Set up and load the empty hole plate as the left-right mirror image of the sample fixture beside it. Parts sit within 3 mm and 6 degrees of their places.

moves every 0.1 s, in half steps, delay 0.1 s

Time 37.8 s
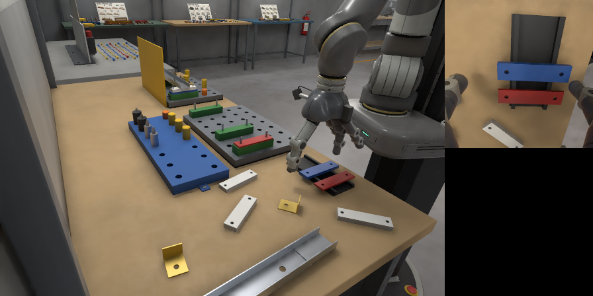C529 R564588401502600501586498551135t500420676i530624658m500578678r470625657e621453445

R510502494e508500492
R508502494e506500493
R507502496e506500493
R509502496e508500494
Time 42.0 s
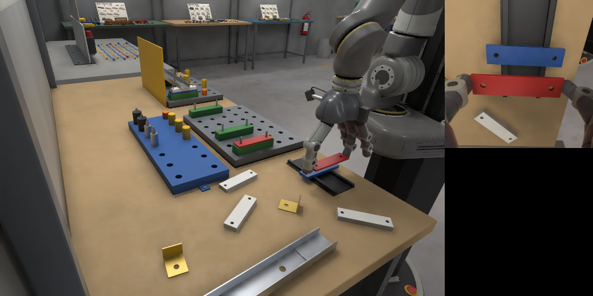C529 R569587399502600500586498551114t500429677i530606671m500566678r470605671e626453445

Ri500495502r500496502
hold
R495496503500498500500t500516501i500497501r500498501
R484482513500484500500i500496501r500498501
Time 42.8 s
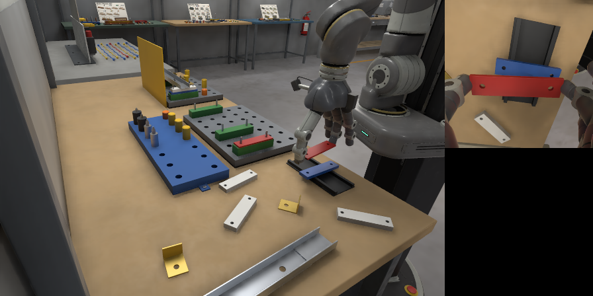C529 R562581405502600501578498562114t500428676i530594676m500565678r470597676e622452454

R427490568
R428490566
R431490561
R429490563501506502500
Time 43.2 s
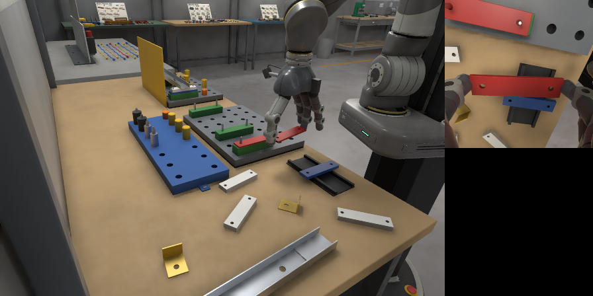C529 R546578420503600501577497563114t500428676i530594676m500565678r470597676e622453443

R428490566501510502500
R425488568500512500500
R424486565500514500500
R426492566501514502500
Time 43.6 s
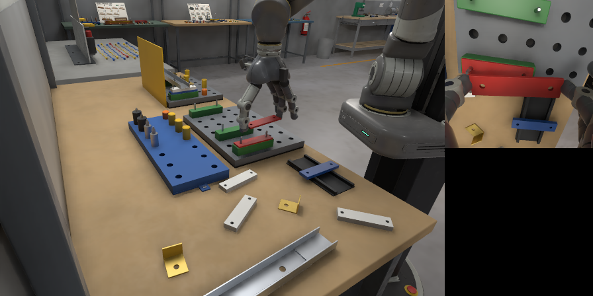C529 R532576433503600501580497559114t500428676i530594676m500565678r470597676e614457429

R430500565501512502500
R449518547500508502500
R471536526
R489528510
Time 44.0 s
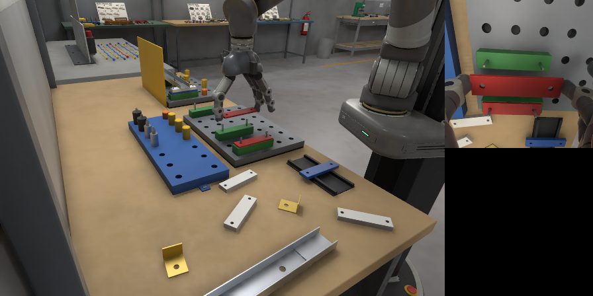C529 R515577448503600501586497551114t500428676i530594676m500565678r470597676e599464423

R498510501
hold
hold
R500504500498500500500
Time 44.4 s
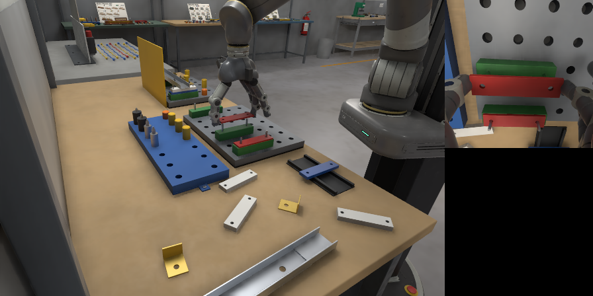C529 R514580449502600501586498551114t500428676i530594676m500565678r470597676e596465422

R500510502495502497500
R498516501
R498518501
R500512500
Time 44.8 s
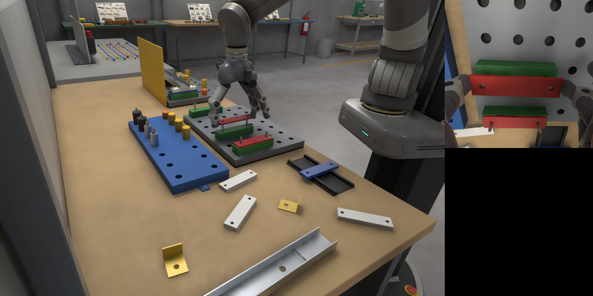C529 R513583449504600499587497550114t500428676i530594676m500565678r470597676e593466422

hold
hold
hold
R500506500
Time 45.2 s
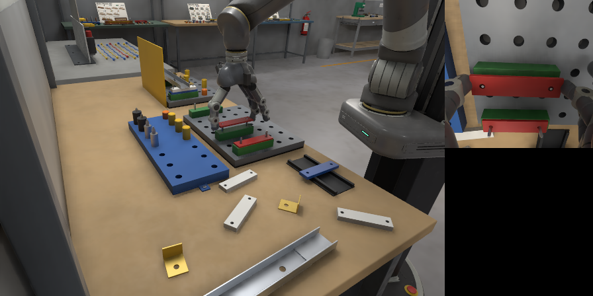C529 R513584449504600499587497550114t500428676i530594676m500565678r470597676e592467422

R500512500
R500516500
R500516500
R500510500
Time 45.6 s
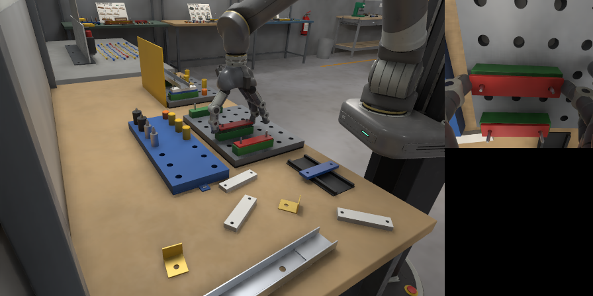C529 R513587449504600499587497550114t500428676i530594676m500565678r470597676e591468421

hold
hold
hold
R500502500t500509501m500487501
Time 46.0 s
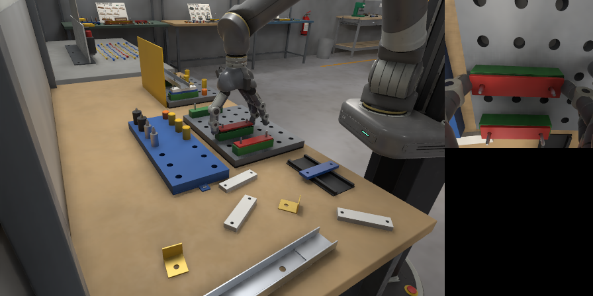C529 R513588449503600498587498550114t500428676i530594676m500565678r470597676e591468421

Rt500499500m500499500
Rt500498500m500501500
Rt500497500m500502500
Rt500497501m500503501
